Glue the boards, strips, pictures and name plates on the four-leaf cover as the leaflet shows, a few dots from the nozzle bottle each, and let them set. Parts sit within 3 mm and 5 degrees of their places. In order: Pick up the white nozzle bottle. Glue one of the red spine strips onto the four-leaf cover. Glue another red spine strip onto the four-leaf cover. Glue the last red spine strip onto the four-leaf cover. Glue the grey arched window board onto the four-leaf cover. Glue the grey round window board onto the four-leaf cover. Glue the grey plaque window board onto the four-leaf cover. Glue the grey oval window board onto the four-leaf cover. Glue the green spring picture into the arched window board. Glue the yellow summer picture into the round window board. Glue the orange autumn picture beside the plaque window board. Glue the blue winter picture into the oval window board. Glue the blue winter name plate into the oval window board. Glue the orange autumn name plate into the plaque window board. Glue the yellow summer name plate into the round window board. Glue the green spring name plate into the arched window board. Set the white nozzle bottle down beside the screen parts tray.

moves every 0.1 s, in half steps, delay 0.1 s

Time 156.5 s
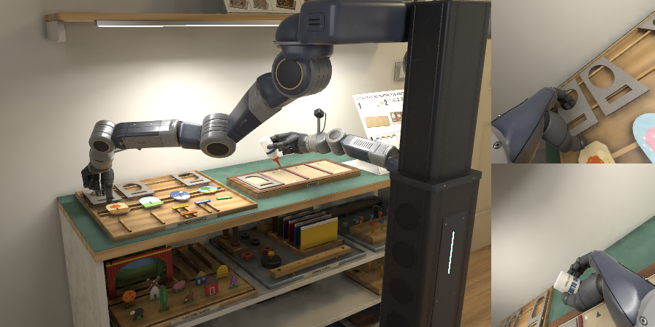C516 R523594639403522492492499600032t516520625i524568626m506568625r490542558l479541553e623595556 L398616575500600500552500415064t515493624i524414626m507414625r490460566l478461560e485563543

R502498499 Lt500495500i500504500m500505500
Lt500495500i500505500m500505500
Lt500501500m500505500
Lt500501500i501500500m500501500
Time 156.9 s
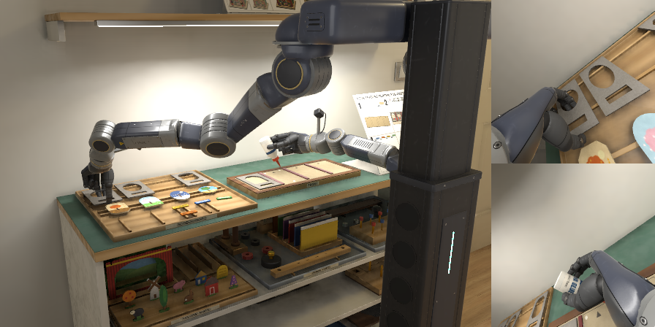C516 R523594639403522492492499600032t515520625i523567626m506568625r490542558l479541553e623595556 L398616575500600500552500415055t515489624i523419626m507420626r490460566l478461560e485563543

Lt500495500i500501500m499501500r500500499l500500499
Lt501490499m499501499r500500497l501500497
Li499502499
Li500504499m500504499r500500497
Lt500494500i500506500r500500497l501500497
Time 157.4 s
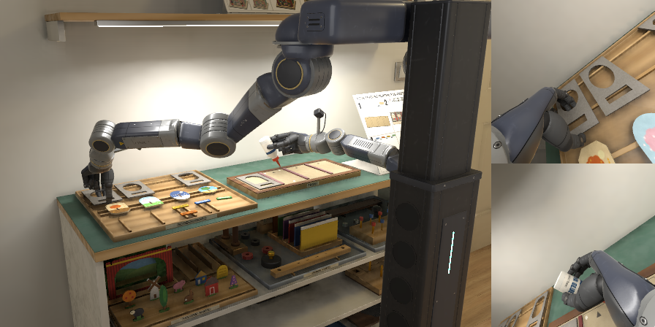C516 R523594639403522492492499600032t515520625i523567626m506568625r490542558l479541553e623595556 L398616575500600500552500415054t515487624i523418625m506419625r490460563l479461557e485563543

Lm500505499
Li500505500r500500497
Lt500492500i500503500r500499497l500499498
hold
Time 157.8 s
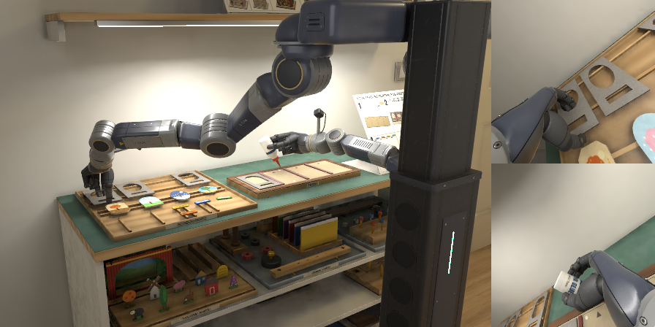C516 R523594639403522492492499600032t515520625i523567626m506568625r490542558l479541553e623595556 L398616575500600500552500415053t515489624i524420626m506420625r490460560l479461554e485563543

hold
R509490498t499508498 L503482500m500503500r500499499l500499499
R516480498498502501500 L506464501e502490516
R523472498498504501500 L525454507
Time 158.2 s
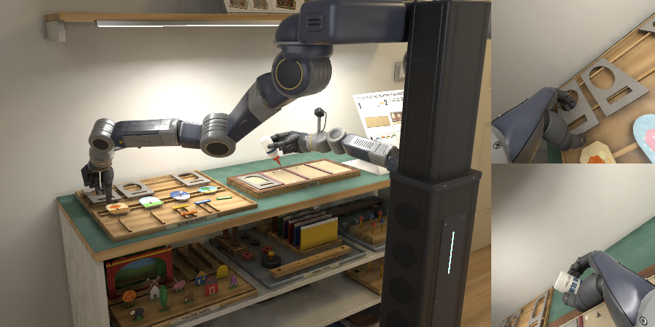C516 R524592639403522493492500600032t514520624i523567626m506568625r490542558l479541553e624595556 L398613575500600500552500415053t515488625i524419626m507420625r490459558l479459553e485562544

R530468497500506500500 L547454513r499499499
R539468499500508500500 L567466520
R545474497500508500500 L579482523
R548482494500508500500t502508499 L582490524
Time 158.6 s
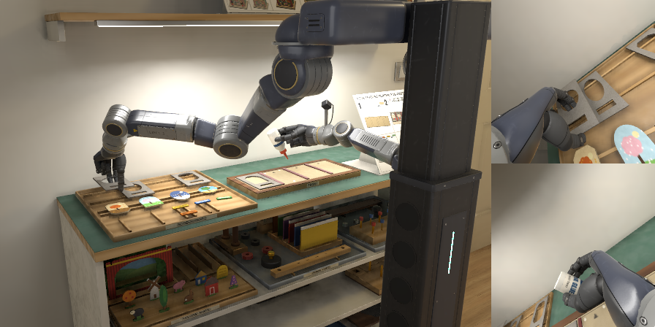C516 R532585639403522498498500600032t514520624i523567626m506568625r490542558l479541553e626595552 L411606579499600500552501415053t515488625i524419626m507420625r490458558l479459552e497568550

R551490492500508500500 L581492525
R554494492500508500500 L582492524e566524508
R554496492500508500500 L581490522
R552498494500508500500e524492472 L581490525
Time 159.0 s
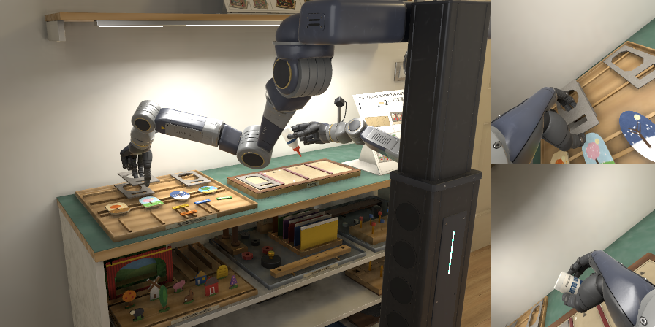C516 R543584637403523504504500600032t515520624i523567626m506568625r490542558l479541553e631593544 L429604585499600500552501415053t515488625i524419626m507420625r490458558l479459552e513575551

R552498494500508500500 L581492525
R550498493501508502500 L582492524
R552498494501510502500 L583494521
R551498492500510500500 L583498521e557520480
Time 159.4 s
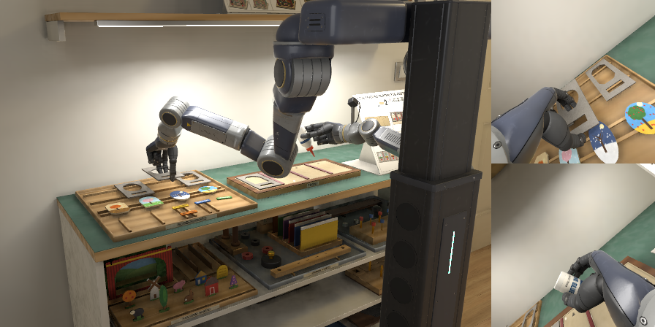C516 R553584637403522510510500599032t515520624i523567626m506568625r490542558l479541553e635592539 L445603590499600500552501415053t515488625i524419626m507420625r490458558l479459552e523579549

R551496492500508500500 L583500521
R551498495500508500500 L581500519
R551498495500508500500 L581500519
R552496494500508500500 L580500520
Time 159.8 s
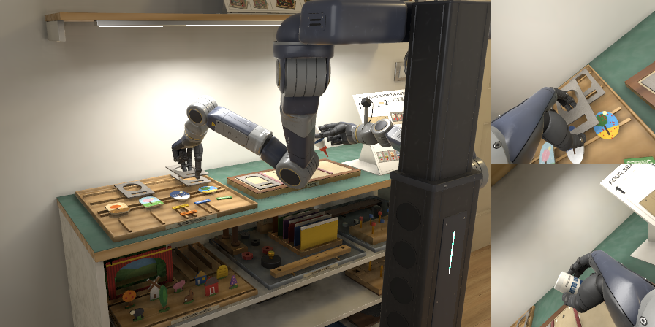C516 R566584636404523517518500598032t515520624i523567626m506568625r490542558l479541553e640587530 L465603595500600500552501415053t515488625i524419626m507420625r490458558l479459552e538585540

R551496492500508500500 L580500520e539512469
R551498492500510500500 L581500519
R551498492501510502500 L583500521
R551496492501508502500 L581500522
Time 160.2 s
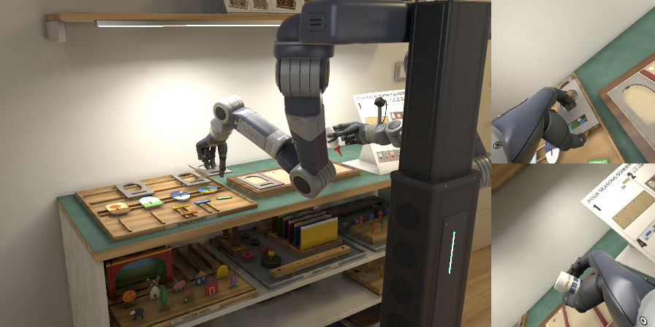C516 R576583635405523523524500597032t515520624i523567626m506568625r490542558l479541553e642584525 L481603599500600500552501415053t515488625i524419626m507420625r490458558l479459552e544588534

R551496492500508500500 L581500522
R551498492500508500500 L581502522
R551498492500510500500 L581500522
R550496493500510500500 L581500519e521500485
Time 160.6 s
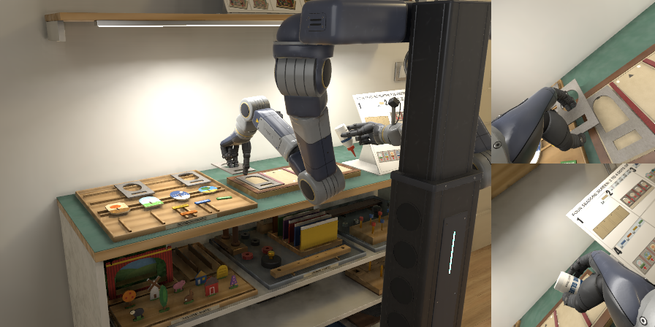C516 R589583633407522530531500595032t515520624i523567626m506568625r490542558l479541553e647578517 L501603605500600500552501415053t515488625i524419626m507420625r490458558l479459552e549590525

R550496493500508500500 L583500518
R550498493500508500500 L581500519
R551498492500508500500 L577502520
R550498490500508500500 L577506520
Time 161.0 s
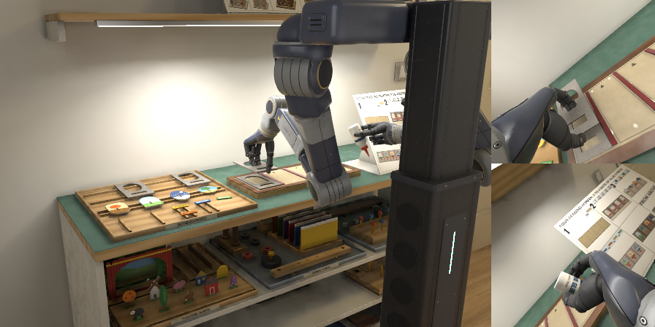C516 R600582632410523536537500593032t515520624i523567626m506568625r490542558l479541553e646575512 L519604610500600500552500415053t515488625i524419626m507420625r490458558l479459552e553590522

R548496491501510502500 L578510517
R545498494501508502500 L571518512
R540498493500506500500 L559526506
R531498495500506500500 L544524502
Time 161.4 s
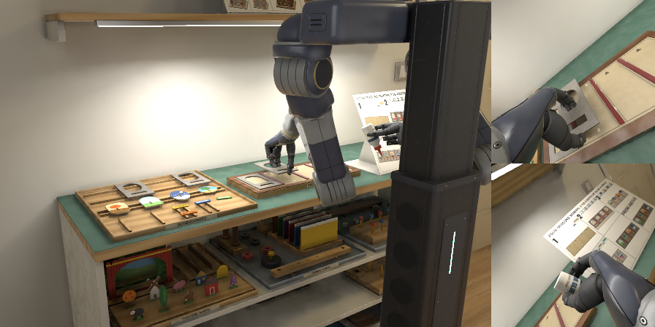C516 R610582631412522542543500590032t515520624i523567626m506568625r490542558l479541553e643573509 L535608613500600500552500415053t515488625i524419626m507420625r490458558l479459552e555590520

R519498496500504500500 L530516500
R509498496 L514508499
hold
L499500498
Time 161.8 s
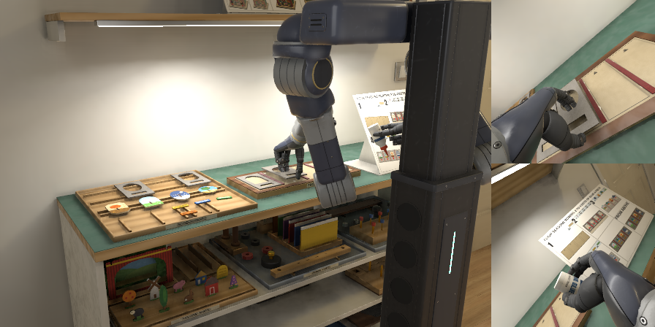C516 R613582631413522543544500590032t515520624i523567626m506568625r490542558l479541553e642572508 L539610613500600500552500415053t515488625i524419626m507420625r490458558l479459552e555590519

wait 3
Lt499493499
R498500497 L498500497
L496500495
R498498497
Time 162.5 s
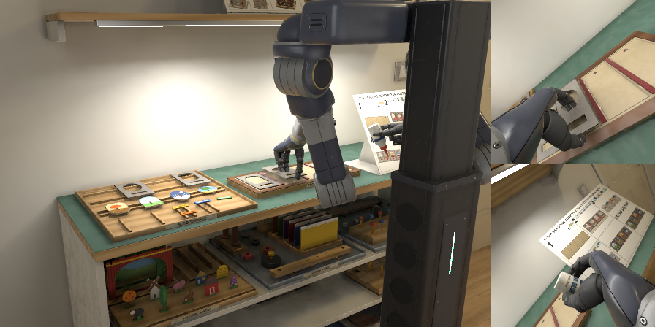C516 R613582631413522543544500590032t515520624i523567626m506568625r490542558l479541553e642572508 L539610613500600500552500415053t514488624i524419626m507419625r490458558l479459552e555591518

hold
hold
L500500500497500500500
L501502502496500498500
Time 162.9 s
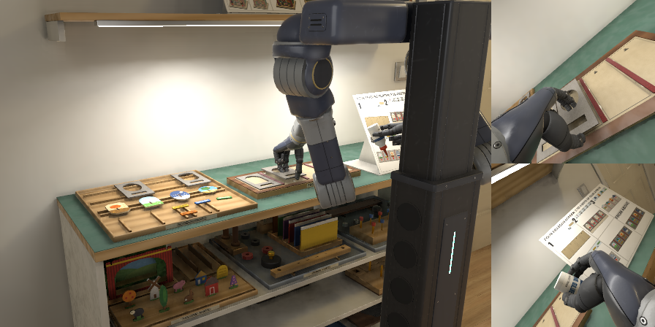C516 R613582631413522543544500590032t515520624i523567626m506568625r490542558l479541553e642572508 L538611613500600500552500415053t514488624i524419626m507419625r490458558l479459552e555590519

L501504502496500498500e513494508
L500504500498500497500t501493499m499504499
L500504500498500497500
hold
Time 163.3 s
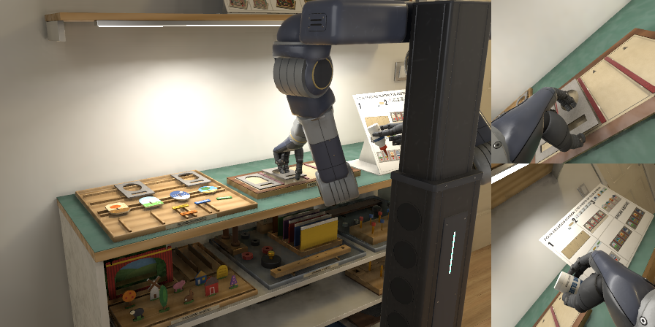C516 R613582631413522543544501590032t515520624i523567626m506568625r490542558l479541553e642572508 L539612614502600497552496415053t514488624i524419626m506420625r490458558l479459552e557589520

hold
hold
L502498499500500500500
hold
L499500498
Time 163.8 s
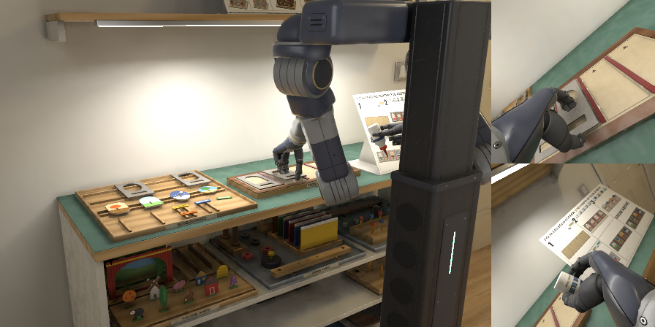C516 R613582631413522543544500590032t515520624i523567626m506568625r490542558l479541553e642572508 L539612614502600496552496415053t514488624i523419626m506420625r490458558l479459552e557589521

hold
hold
L499500496
L499502496
L499502496500502500500
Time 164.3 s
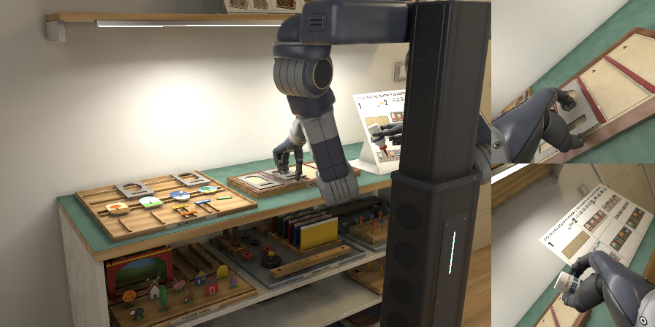C516 R613582631413522543544500590032t515520624i523567626m506568625r490542558l479541553e642572508 L539612614502600496552496415053t514488624i523419626m506420625r490458558l479459552e557589520

L498502497
hold
hold
hold
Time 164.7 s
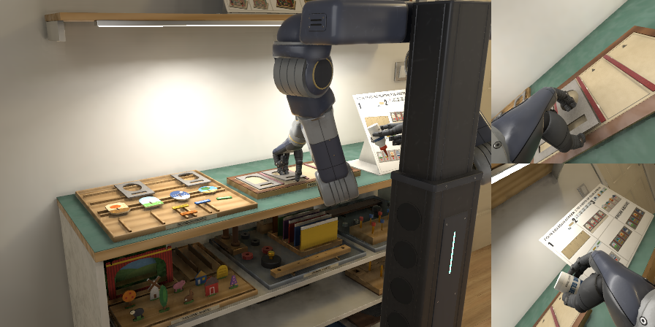C516 R613582631413522543544500590032t515520624i523567626m506568625r490542558l479541553e642572508 L538613613502600496551495414053t514488624i523419626m506420625r490458558l479459552e557589520

Rt502508499 Lt501496500i500502500m500502500
Lt500501500i500501500m500501500
Lt500502500i500498500m500498500
L500500497t500503500i500497500m500497500
Lt500503500i500495500m500496500
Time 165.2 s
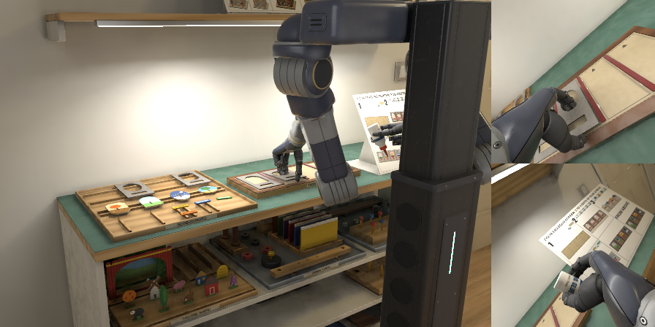C516 R613582631413522543544500590032t515520624i523567626m506568625r490542558l479541553e642572508 L538613613502600496551496414057t514490624i523418626m506418625r490458558l479459552e557589520

Lt500504500i500495500m500496500
Lt500503500i500496500m500496500
Li500497500
hold
Li500498500m500498500
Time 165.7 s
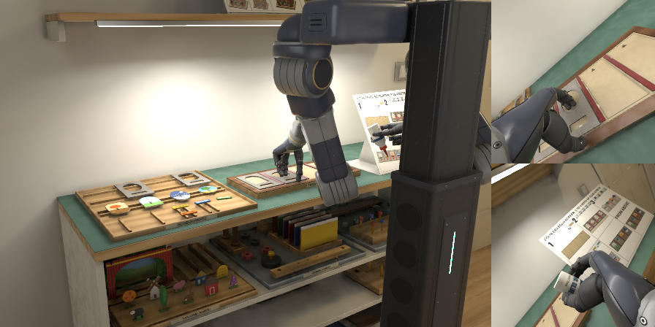C516 R613582631413522543544500590032t515520624i523567626m506568625r490542558l479541553e642572508 L538613613502600496551496414065t514494624i523413626m506414625r490458558l479459552e557590520

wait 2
L499492498
L497486502
L492486513i500501500m500501500r500500502l500501502
L486490525501500502500t500499500i500502500r500500504l500500503
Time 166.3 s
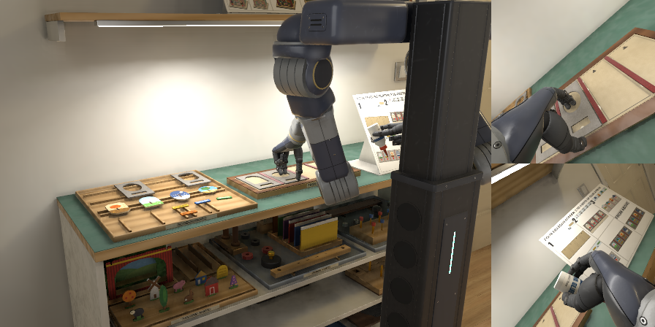C516 R613582631413522543544500590032t515520624i523567626m506568625r490542558l479541553e642572508 L538611615502600496551495414066t514494624i523412626m506413625r490458558l479459553e558589522

L480494530504498502500r500501503l500501503
L481498531504498502500r500500502
L481500529504500502500r500500502l500500502
L485500524504500502500r500500502l500500502
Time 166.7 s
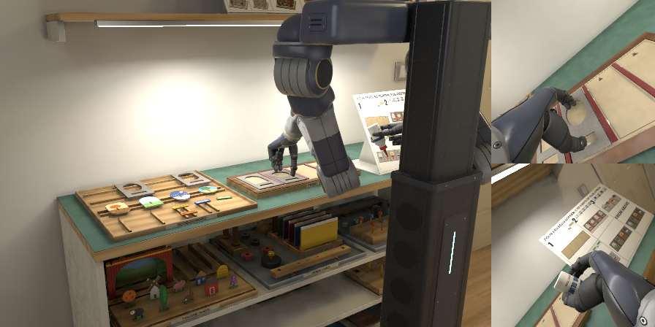C516 R613582631413522543544501590032t515520624i523567626m506568625r490542558l479541553e642572508 L534610622501600498552498415064t514493624i523414626m506413625r490459561l478460556e559586528

L490506513
L495510504r500500502l500500502
Rt500508499i500496499m500497499 Lr500500502
hold
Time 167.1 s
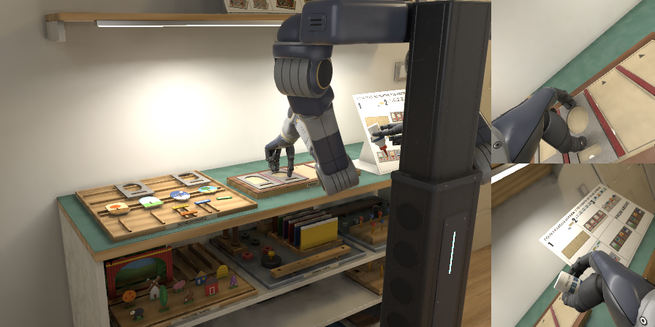C516 R613582631413522543544500590032t515520624i523567626m506568625r490542558l479541553e642572508 L532612624500600499552499415064t514493624i523414626m506413625r490459564l478460558e558586529

Ll501501501
Lr500501502
Lr500501501
L500500497
L500502497
L500504497
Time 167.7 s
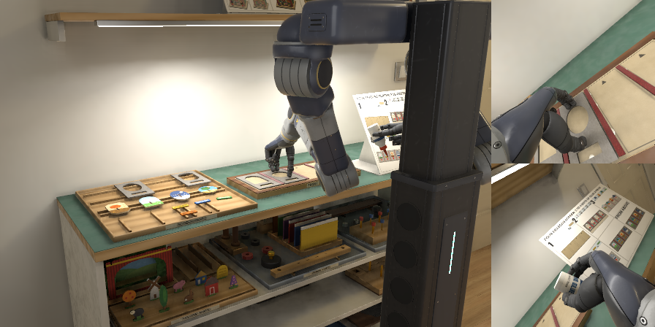C516 R613582631413522543544500590032t515520624i524567625m506568625r490542558l479541553e642572508 L532612624500600499552499415064t514493624i523414626m506413625r490460566l479461559e558586529

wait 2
L499504498
hold
Li501500499
hold
Lm500500501
hold
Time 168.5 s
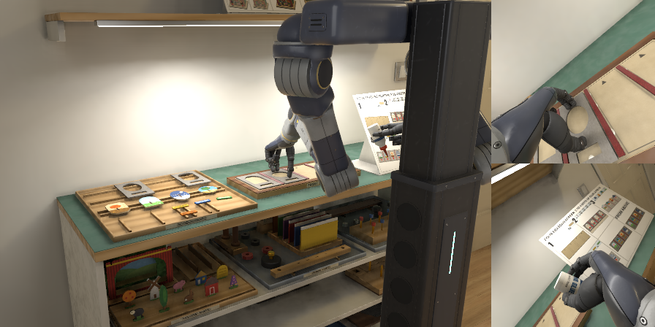C516 R613582631413522543544500590032t515520624i524567625m506568625r490542558l479541553e642572508 L532612624500600500552500415064t514493624i524414625m506414625r490460566l479461559e558586529

hold
R484498499500496500500 L498488501t501497500i499503500m500501500
R467498502500490500500 L491470504t501492501i499505501m500503500r500500499l500500499
R449498505500484500500e528510524 L471458504t501491500m500504499r500500497l500500497
R435498506502480499500 L452460499t500492500i500504500m500504499
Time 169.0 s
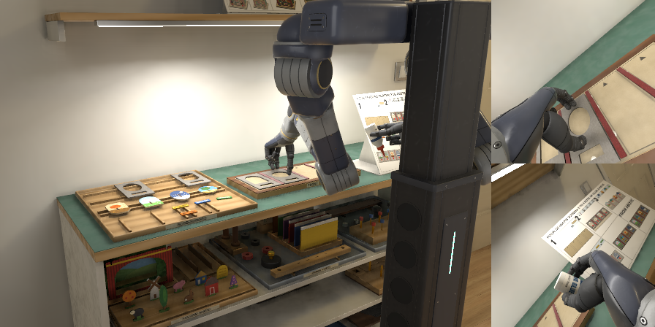C516 R608582631410522539540501592032t515520624i524567625m506568625r490542558l479541553e645574511 L531608625500600499552499415057t515489624i524417625m506416625r490460565l479461559e559584532

R426498508502478499500 L434474492t499500500i500501500m500501500r500500501l500500501
R424500512500480500500 L419490485t500504500i500499500m500500501l500500502
R422502516500484500500 L414496482m500500501
R421504521500488500500 L414498482l500500501
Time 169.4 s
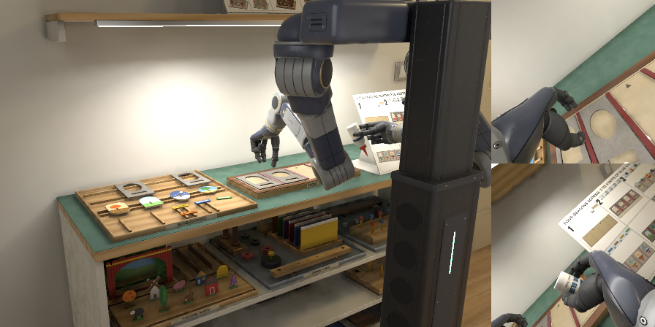C516 R592582634406522524525500597032t515520624i524567625m506568625r490542558l479541553e648580521 L515603624500600499552499415053t515487624i523419625m506418625r490460565l479461559e554584536

R425504526500492500500 L417500482t500501500e480498517
R427504526500494500500t502508499 L417500482
R429504525500496500500 L418498484
R426506525502496499500 L417498482
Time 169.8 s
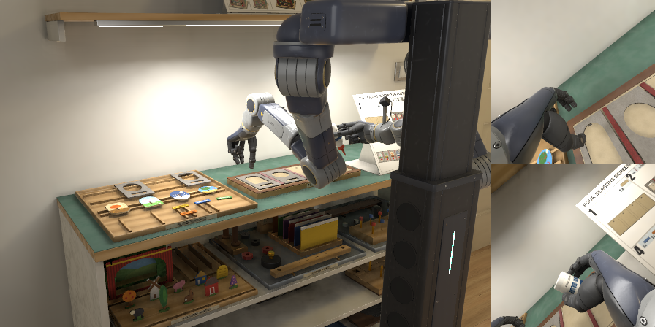C516 R575584640404522518519500598032t515520624i524567625m506568625r490542558l479541553e642588533 L497604620500600499552499415055t515488624i523418625m506418626r490460566l478461559e549583541

R427506526502494499500 L416498485
R429506528499494498500 L416498485501500502500
R429508528499494498500 L418502484e467486527
R430510527500494500500 L421508481
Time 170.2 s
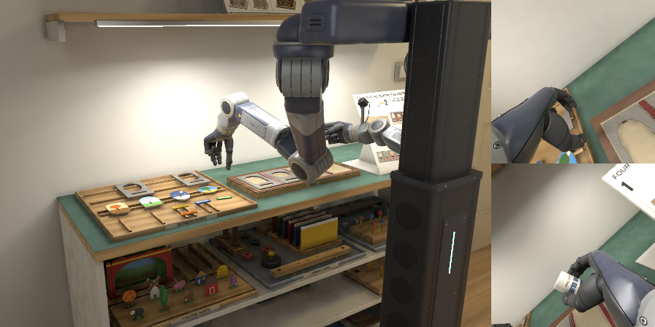C516 R558585646404523514514500599032t515520625i524567625m506568625r490542558l479541553e633593544 L478603617500600499552499415055t515489624i523418625m506418626r490460566l478461559e542581547

R439516522 L432518483
R453524517500498500500 L444526484
R474528512500498500500 L460526487
R488526507 L474520492
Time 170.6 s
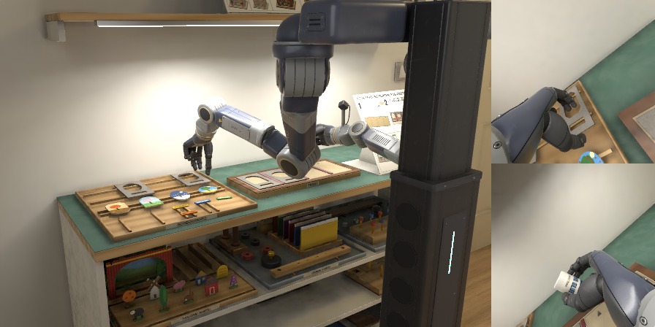C516 R546590651403522511511500599032t515520625i524567625m506568625r490542558l479541553e627595551 L464608614500600499552499415055t515489624i523418625m506418626r490460566l478461559e535580549

R497514502 L488512494
R499504498
hold
hold
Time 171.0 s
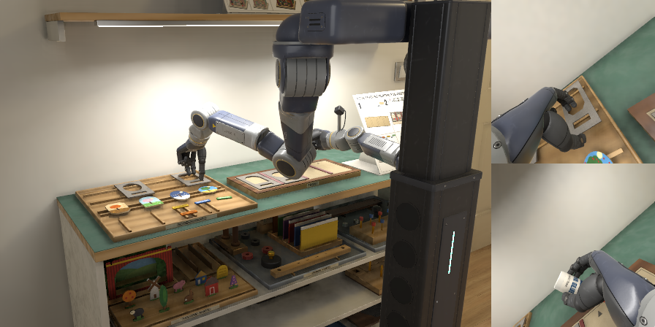C516 R545593652403522510511500599032t515520625i524567625m506568625r490542558l479541553e626595552 L461611614500600499552500415055t515489624i523418625m506418626r490460566l478461559e534580549

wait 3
R503498498 L503498500
hold
hold
R502498499
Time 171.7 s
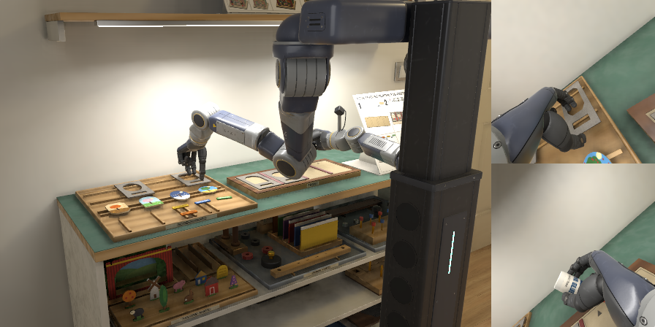C516 R545593652403522511511500599032t515520625i524567625m506568625r490542558l479541553e626595551 L462610614500600499552500415055t515489624i523418625m506418626r490460566l478461559e534580549

hold
L500500497
L500504497
L502508499
L502512499
